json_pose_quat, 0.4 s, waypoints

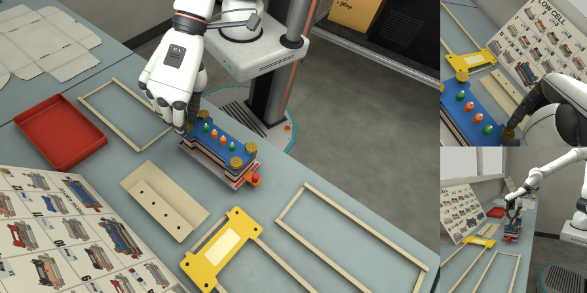R 485 390 100, 0 -1 -100, 82 57 0, 7, tips 23 46 177, 23 86 179, 9 63 89, -14 60 80, -31 59 72. Base. Camera 632 753 561, -32 -48 -82, -85 53 2
{"arm": {"position": [0.485, 0.390, 0.100], "rotation": [0.004, 0.465, 0.885, -0.003], "gripper": 0.007, "thumb": [0.023, 0.046, 0.177], "index": [0.023, 0.086, 0.179], "middle": [0.009, 0.063, 0.089], "ring": [-0.014, 0.060, 0.080], "little": [-0.031, 0.059, 0.072]}, "base": [0.000, 0.000, 0.000]}

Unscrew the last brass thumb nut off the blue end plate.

{"arm": {"position": [0.485, 0.390, 0.099], "rotation": [-0.001, 0.334, 0.943, -0.003], "gripper": 0.000, "thumb": [0.024, 0.072, 0.168], "index": [0.026, 0.060, 0.169], "ring": [-0.015, 0.061, 0.079], "little": [-0.030, 0.059, 0.073]}}
